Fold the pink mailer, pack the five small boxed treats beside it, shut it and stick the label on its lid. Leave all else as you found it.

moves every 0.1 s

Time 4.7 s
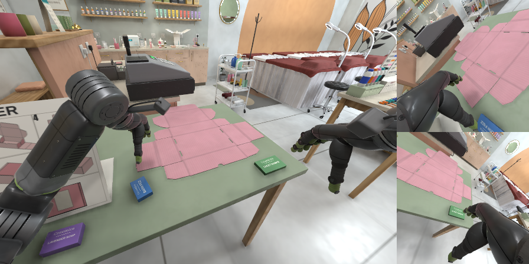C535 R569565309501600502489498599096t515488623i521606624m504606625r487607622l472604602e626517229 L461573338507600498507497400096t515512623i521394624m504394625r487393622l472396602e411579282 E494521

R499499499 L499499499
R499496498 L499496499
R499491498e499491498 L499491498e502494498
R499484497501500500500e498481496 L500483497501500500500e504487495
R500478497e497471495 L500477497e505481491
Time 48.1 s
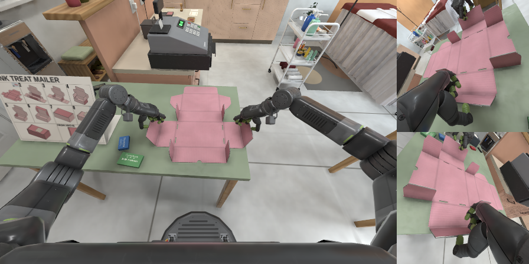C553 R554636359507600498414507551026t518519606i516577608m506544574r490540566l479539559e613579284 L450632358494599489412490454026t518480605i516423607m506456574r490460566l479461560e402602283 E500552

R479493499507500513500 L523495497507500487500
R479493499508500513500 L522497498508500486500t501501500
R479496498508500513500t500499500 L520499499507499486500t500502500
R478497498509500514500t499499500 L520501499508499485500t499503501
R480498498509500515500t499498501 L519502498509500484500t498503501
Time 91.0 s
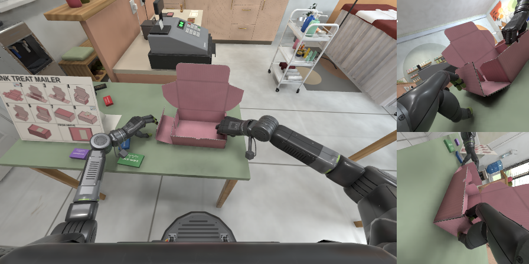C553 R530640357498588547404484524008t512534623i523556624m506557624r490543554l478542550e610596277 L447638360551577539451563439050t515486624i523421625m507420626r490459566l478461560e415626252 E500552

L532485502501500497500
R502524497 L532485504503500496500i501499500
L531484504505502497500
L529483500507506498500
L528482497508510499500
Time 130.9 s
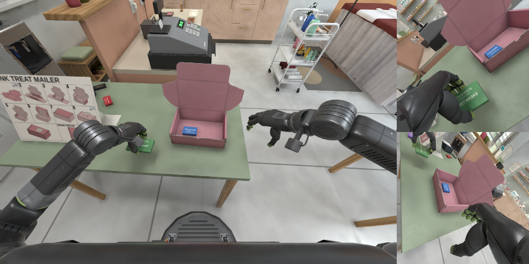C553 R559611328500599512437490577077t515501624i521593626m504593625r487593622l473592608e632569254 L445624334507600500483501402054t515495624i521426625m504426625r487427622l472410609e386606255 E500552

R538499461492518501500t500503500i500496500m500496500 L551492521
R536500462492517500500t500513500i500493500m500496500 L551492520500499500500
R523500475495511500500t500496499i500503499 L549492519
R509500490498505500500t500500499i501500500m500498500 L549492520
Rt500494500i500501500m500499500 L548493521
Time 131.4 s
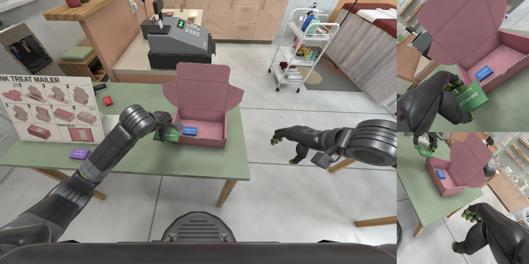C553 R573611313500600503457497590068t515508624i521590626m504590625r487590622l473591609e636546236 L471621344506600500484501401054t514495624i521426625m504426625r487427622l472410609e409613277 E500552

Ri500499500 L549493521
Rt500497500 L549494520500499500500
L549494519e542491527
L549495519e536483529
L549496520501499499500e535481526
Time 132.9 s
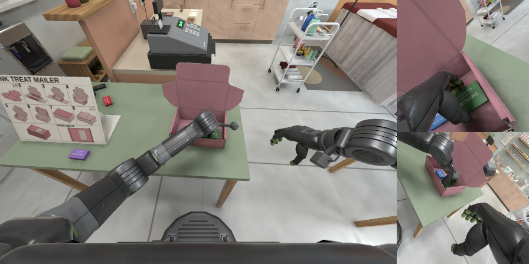C553 R573611313500600503457498590070t515504624i521589626m504589625r487590622l473591609e636546236 L515644361507600500485501401054t514495624i521426625m504426625r487427622l472410609e444612289 E500552

L499500500
hold
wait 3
R498499500
hold
hold
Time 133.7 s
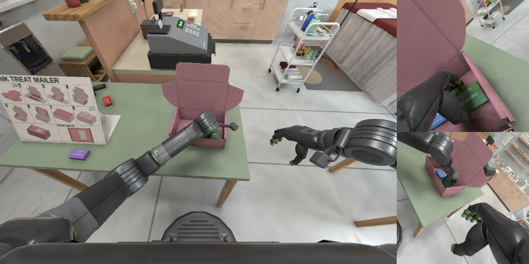C553 R572611313500600503457498590070t515504624i521589626m504589625r487590622l473591609e636547236 L515645361507600500485501401054t514495624i521426625m504426626r487426622l472410609e444612289 E500552

hold
R499499500 Lt500493500i500503500m500502500r501501500
Lt500501500i500501500m500501500r500501500
Li500499500m500499500r500499500l500499500
Lt500501500i500498500m500498500r500498500l500498499
Lt500501500i500497500m500497500r500497500l500497499
Lt500502500i500497500m500497500r500497500l500496499
Lt500507500i500487500m500488500r500488500l500493497
Lt500506500i500486500m500486500r500486500l500493497
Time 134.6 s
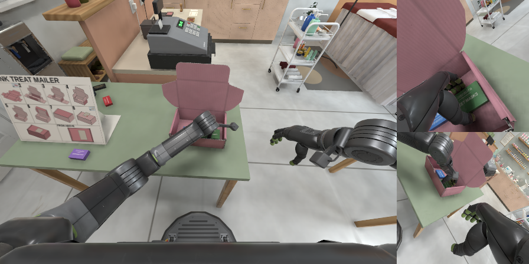C553 R572611313500600503457498590070t515504624i521589626m504589625r487590622l473591609e636547236 L515644361507600500485501401070t514501624i521416626m504417626r487418622l473407608e444612289 E500552

Lt500502500r500487499l499495498
Lt501497501l499498499
L499491499t501495501l500501501e499496505
L499477499t500496500l500502501
L497461499l500503501
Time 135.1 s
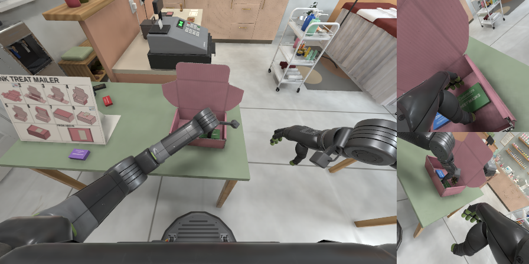C553 R572611313500600503457498590070t515504624i521589626m504589625r487590622l473591609e636547236 L515639361507600500485501401074t515498625i521409625m504409626r487408621l472405607e444610291 E500552

L495449498
L485450497
L469462494l500501501
L455479492l500500501
L449493491e458503491
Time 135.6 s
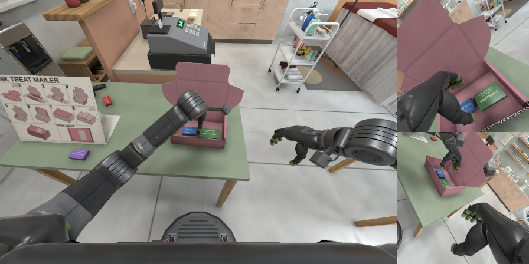C553 R572611313500600503457498590070t515504624i521589626m504589625r487590622l473591609e636547236 L501620358507600501485502401074t515498624i521409625m504409626r487408621l472406608e436607294 E500552

L446502489
L443505487
L443505487
L444503489
L445503490
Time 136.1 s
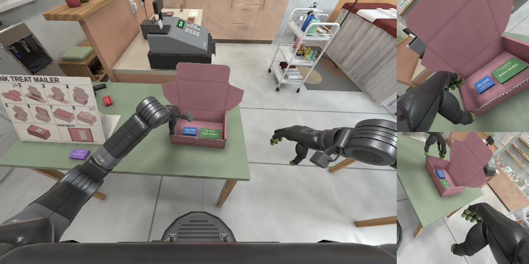C553 R573611313500600503457498590070t515504624i521589626m504589625r487590622l473591609e636546236 L473622352507600501485502401074t515498624i521409625m504409626r487408621l472408608e412609283 E500552

L445503490
L444503490
L442503490e454485469
L443503489
L444502489
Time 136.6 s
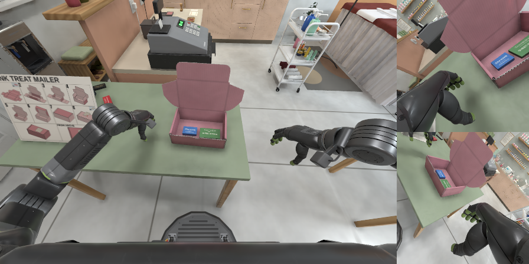C553 R573611313500600503457498590070t515504624i521589626m504589625r487590622l473591609e637546236 L445624347507600501485502401074t515498624i521409625m504409626r487408621l472408608e389604267 E500552

L446501489
L446502489
L445503490
L443504490
L443504490499501500500
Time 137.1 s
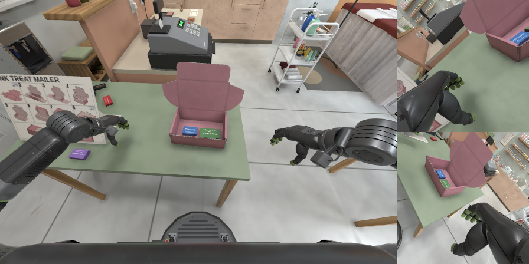C553 R573611313500600503457498590070t515504624i521589626m504589625r487590622l473591609e637546236 L417626341507600500485501401074t515498624i521409625m504409626r487408621l472408608e372590249 E500552

L443504489
L444503488
L446502488
L451501489e485425492
L460501491e492412509
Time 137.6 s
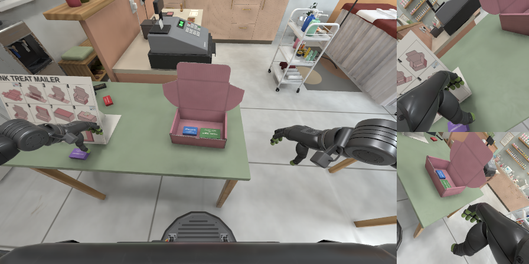C553 R573611313501600503457498590070t515504624i521589626m504589625r487590622l473591609e637546236 L391627336507600500484501401074t515498624i521409625m504409626r487408621l472408608e362561238 E500552

L466502492e501421519
L465502492e504451511
L456502490e502480496
L453500489e499499486
L468501492
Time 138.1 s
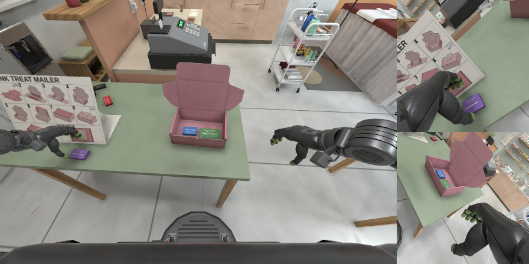C553 R573611313501600503457498590070t515504624i521589626m504589625r487590622l473591609e637546236 L370628330507600500484501401074t515498624i521409625m504409626r487408621l472408608e362540240 E500552

L489500497
hold
hold
hold
hold
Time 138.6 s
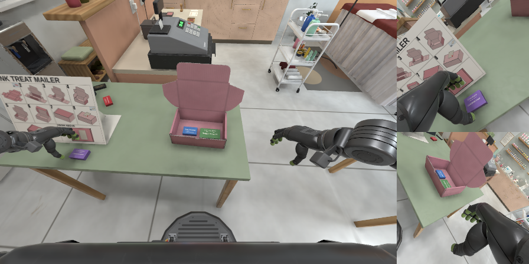C553 R573611313501600503457498590070t515504624i521589626m504589625r487590622l473591609e637546236 L369628330507600500484501401074t515498624i521409625m504409626r487408621l472408608e362540239 E500552

L498516503500499500500t500499500r500501500
L496532505500498500500
L497539504500498500500
L498532504
L500522502
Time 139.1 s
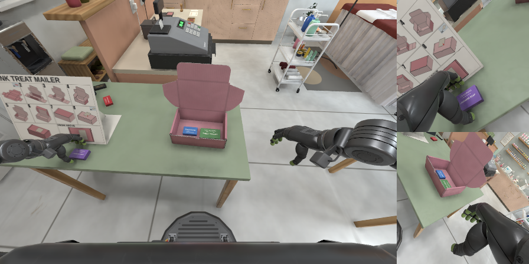C553 R573611313501600503457498590070t515504624i521589626m504589625r487590622l473591609e637546236 L368643332507600500486501401073t515497624i521409625m504409626r487409621l472408608e362556239 E500552

L500513501
L500505500
hold
hold
Lt500496500i500503500m500503500r500504500l500503501
Lt500494500i500505500m500505500r500506500l500506501
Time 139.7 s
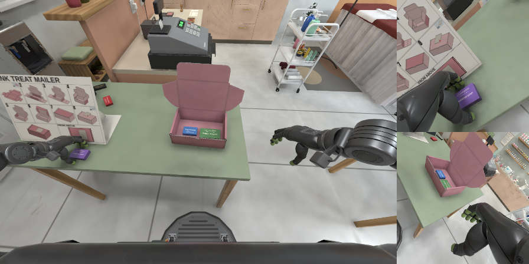C553 R573611313501600503457498590070t515504624i521589626m504589625r487590622l473591609e637546236 L368645332507600500486501401072t515496624i521410625m504410626r487410621l472409609e362560238 E500552

Lt500494500i500505500r500506500l500505500
Lt500495500i500505500m500505500r500506500l500501499
Lt500495500i500505500m500505500r500505500l499498499
Lt500495500i500505500m500505499r500505500l499497498
Lt500496500i500505500m500505499r500505500l499492498
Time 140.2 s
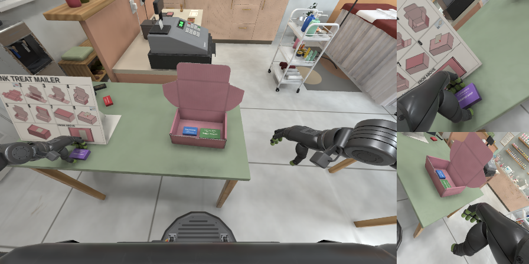C553 R573611313501600503457498590070t515504624i521589626m504589625r487590622l473591609e637546236 L368645332507600500486501401055t515488624i521418625m504418625r487419621l473418611e362560238 E500552

Lt500496500i500505500m500505500r500505500
Lt500496500i500505500m500505500r500505500
Lt500496500i500505500m500504500r500505500
Lt500496500i500505500m500505500r500505500
Lt500496500i500505500m500505500r500505500
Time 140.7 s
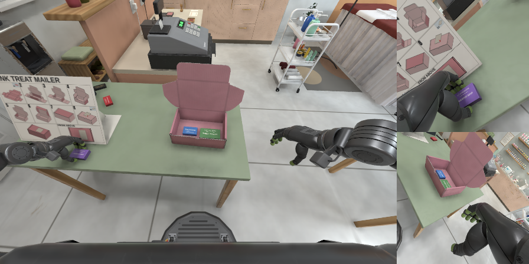C553 R573611313501600503457498590070t515504624i521589626m504589625r487590622l473591609e637546236 L368645332507600500486501401044t515484624i521425625m504425625r487426621l472410609e362560238 E500552

L500499501t500501500i500502500m500505500r500499500
L500494501t500498500m500499500r501500500
L500487501t500493499i500502499m500499499
L501475501t501487498i500504499m500500499r500501500
L502468501i500505499m500503499
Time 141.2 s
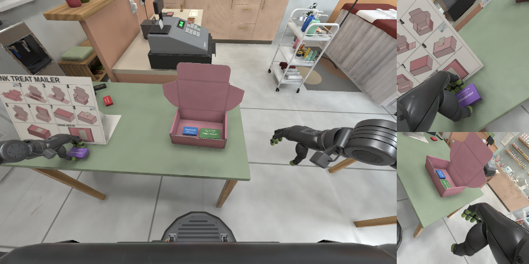C553 R573611313501600503457498590070t515504624i521589626m504589625r487590622l473591609e637546236 L368641332507600500486501401042t515483624i521426625m504426625r488426622l472410609e362555239 E500552

L502475501i500506499
L502489500t500490499i500507499m500504500r500502500
hold
hold
hold
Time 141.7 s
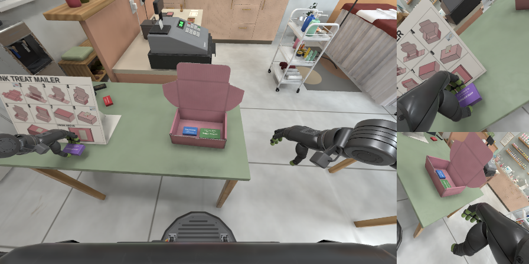C553 R573611313501600503457498590070t515504624i521589626m504589625r487590622l473591609e637546236 L368634332507600500486501401041t515483624i521427625m504427625r488427622l472410609e362548239 E500552

hold
hold
L501499502
hold
hold
hold
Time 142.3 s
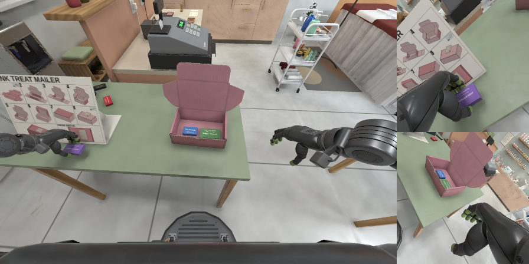C553 R573611313501600503457498590070t515504624i521589626m504589625r487590622l473591609e637546236 L368634332507600500486501401041t515483624i521427625m504427625r488427622l472410609e362548239 E500552

L512485503
L525473506
L540477510
L550492511
L555499512
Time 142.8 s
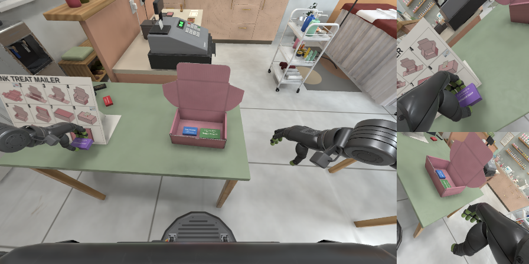C553 R573611313501600503457498590070t515504624i521589626m504589625r487590622l473591609e637546236 L382627335507600500486501401041t515483624i521427625m504427625r488427622l472410609e361548239 E500552

L553498512t499489498r500502499e505568500
R500499501 L552497511
L553497511
L555496513
L556495513
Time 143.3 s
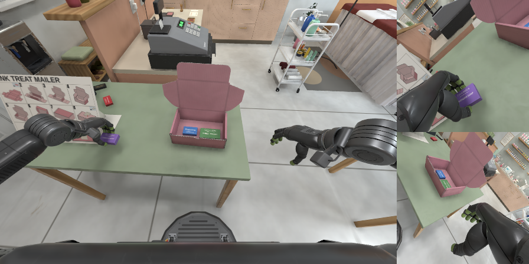C553 R573611313501600503457498590070t515504624i521589626m504589625r487590622l473591609e637546236 L409626341507600500487501401041t515483624i521427625m504427625r488427621l472410609e367580244 E500552

L558495512
L559495511
L559497511
L558497511
L556496512
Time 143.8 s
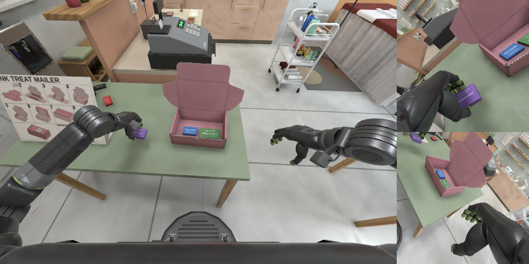C553 R573611313501600503457498590070t515504624i521589626m504589625r487590622l473591609e637546236 L436624346507600500486501401041t515483624i521427625m504427625r488427621l472410609e383599262 E500552

L554494512
L555493512
L555493512
L556493512
L556494512
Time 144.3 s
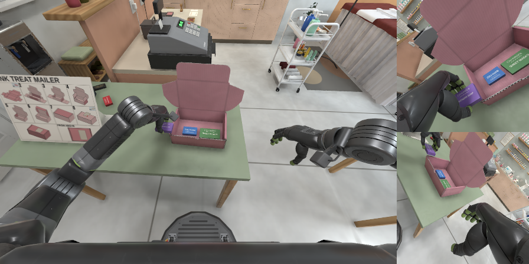C553 R573611313501600503457498590070t515504624i521589626m504589625r487590622l473591609e637546236 L467621352507600500486501401041t515483624i521427625m504427625r488427621l472410609e404606280 E500552

L555495512
L554496512
L553495512
L552495511e544493522
L553497510e544491519
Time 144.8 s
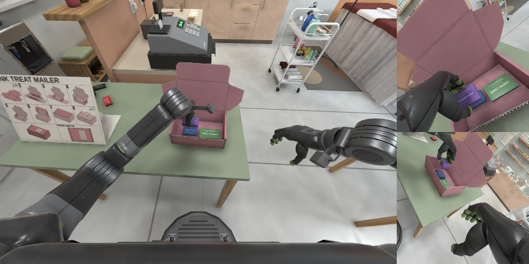C553 R573611313501600503457498590070t515504624i521589626m504589625r487590622l473591609e636546236 L495619359507600500486501401041t515483624i521427625m504427625r488427621l472410609e428606293 E500552

L550501509
L542514508
L530529506
L515543503
L505548500
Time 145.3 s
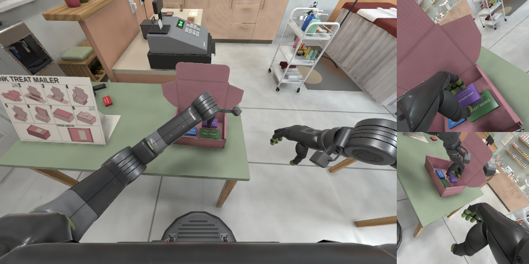C553 R572611313500600503457498590070t515504624i521589626m504589625r487590622l473591609e636547236 L514629362506600500486501401041t515483624i521427625m504427625r488427621l472410609e443606295 E500552

L500540499
L499525499
L499511499
hold
hold
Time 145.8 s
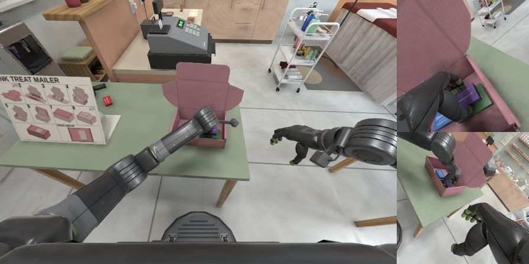C553 R573611313500600503457498590070t515504624i521589626m504589625r487590622l473591609e636547236 L514641362507600500486501401041t515483624i521427625m504427625r487427621l472410609e444610292 E500552

hold
R509483500499493500500t500501500i500499500m500499500r500499500 Lt500494500i500503500m500502500r500501500
R520466500499486500500 L499499499t501500500i500500501m500501500r500501500
R525455500500483500500 L499487498t500501500i500499500m500499500r500499500l500499500e499495505
R523455500501483500500e496480479 L499473498t500501500i500498500m500498500r500498500l500498499e499491509
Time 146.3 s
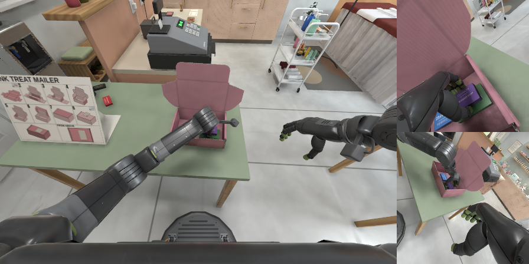C553 R579601313500600502444499583069t515505624i521589626m504588625r487589622l473591609e635537230 L514640362507600500486501401043t515484624i521426626m504426626r487427621l472409609e443609292 E500552

R523454500501483500500e497493485 L496457497t499502500m500497500r500497500l500497499e497488512
R523454500500482501500e499501492 L490453494500501500500t500503500i500497500m500497500r500496500l500496499
R524454501499482501500 L476462486500505501500t500508500i500491500m500490500r500490500l500493497
R523455502499482500500 L461477478499508501500t500505500i500491500l500494498
R523455501500482500500 L451487473498510500500l499496499
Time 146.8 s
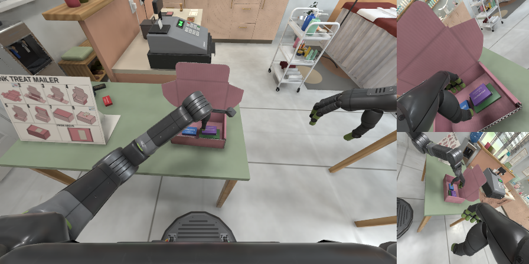C553 R591577314499600503421497562069t515505624i521589626m504588625r487589622l473591609e634537227 L506621356506600500480501402058t515491624i521418626m504417626r487417621l473405607e434606295 E500552

R520458500500484500500 L450492473498510500500l499499500
R513473500499490500500 L451493474499510500500r500499500l500502501
R505489500 L452493475499510501500l500503501
R501499500499499499500 L452492476499510501500l500504501
L451491475498510500500l500504501e448488475
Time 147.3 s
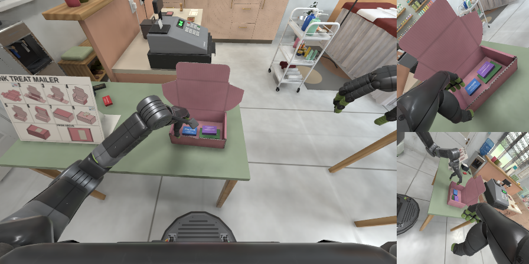C553 R597566315498600502413497549069t515505624i521589626m504588625r487589622l473591609e636544233 L482617343505600498464500407061t515491624i521416626m504415626r487415621l472407608e409607284 E500552

L450489473498510500500l500503501
L450488471499510500500l500503501
L451488471499510500500l500503501
L451487472498510500500
L451488471498510500500
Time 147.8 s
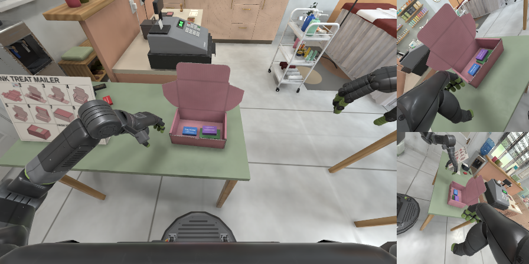C553 R597566315498600502413497549069t515505624i521589626m504588625r487589622l473591609e636544234 L458611328505600496448499415061t515491624i521415626m504415626r487415621l472412609e383597267 E500552

L454490472499509500500
L470493481
L488497493499502500500
hold
hold
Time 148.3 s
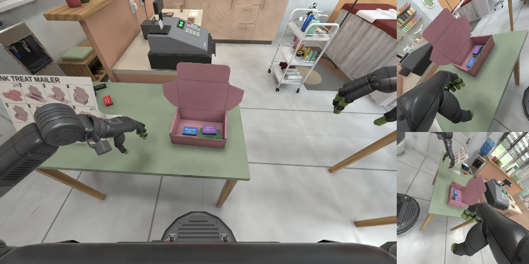C553 R597566315499600502413498549069t515505624i521589626m504588625r487589622l473591609e637544234 L446609320504600494441498419061t515491624i521415626m504415626r487415621l472412609e371585254 E500552

hold
hold
hold
L498500500
L498500500
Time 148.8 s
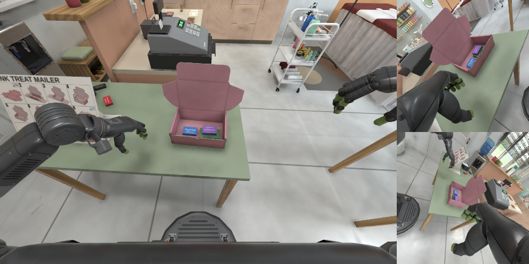C553 R597566315499600502413498549069t515505624i521589626m504588625r487589622l473591609e636544234 L446609320504600494441498419061t515491624i521415626m504415626r487415621l472412609e371585253 E500552

hold
hold
B500501501
B503506507
B508515520
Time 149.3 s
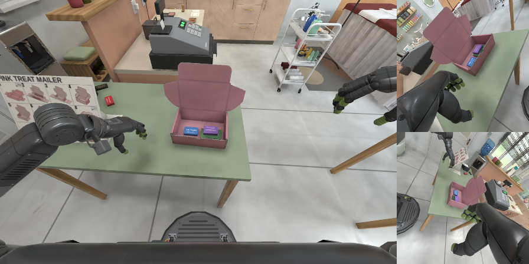C553 R597567315498600503413497549069t515505624i521589626m504588625r488589622l473591609e636544233 L445608321504600494441498419061t515491624i521415626m504415626r487415621l472412609e370585254 E500552

R496499502 L497501502500500500500 B513527535
B517538549
B521548560
B523554569
B525558574
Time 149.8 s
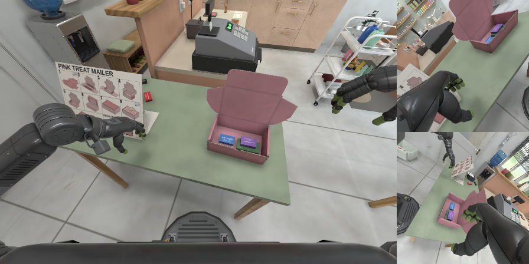C553 R596566315499600502413498549069t515505624i521589626m504588625r487589622l473591609e639544228 L445609320504600494441497419061t515491624i521415626m504415626r487415621l472412609e374584254 E500552

B525560576
B525559575
B523554570
B521549563
B518541552
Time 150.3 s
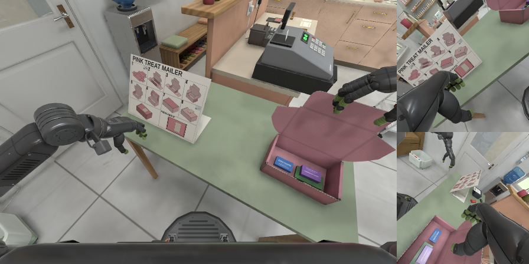C553 R597566314499600502413498549069t515505624i521589626m504588625r487589622l473591609e639544229 L446609320504600494441498419061t515491624i521415626m504415626r487415621l472412609e374585254 E500552

B514531540
B509519525
B504508511
B506505509
B514509520
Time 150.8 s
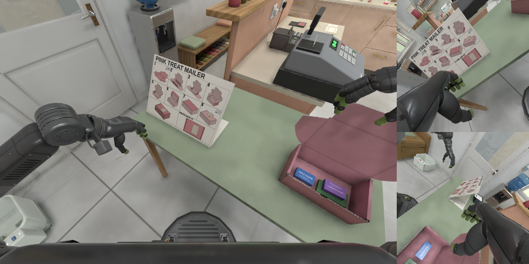C553 R597566315498600503413497549069t515505624i521589626m504588625r488589622l473591609e636543233 L446608321504600495441498419061t515491624i521415626m504415626r487415621l472412609e371585255 E500552

B525517536
B535525549
B543531560
B549535568
B551538573
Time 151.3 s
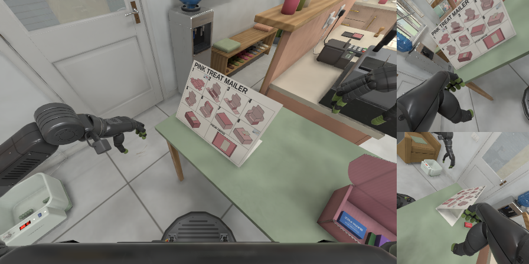C553 R596567315498600502413497549069t515505624i521589626m504588625r487589622l473591609e638545227 L445609321504600494441497419061t515491624i521415626m504415626r487415621l472412609e373585253 E500552

B553540575
B550538572
B547535568
B542531561
B535525550
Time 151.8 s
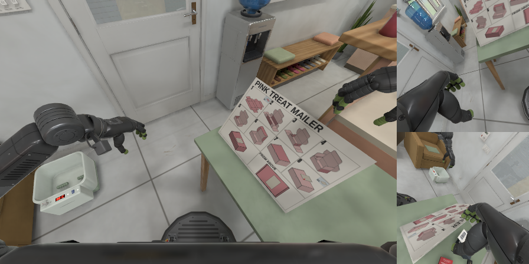C553 R597567314499600502413498549069t515505624i521589626m504588625r487589622l473591609e638544228 L445609320504600494441497419061t515491624i521415626m504415626r487415621l472412609e373585252 E500552

B525517535
B515510521
hold
hold
hold
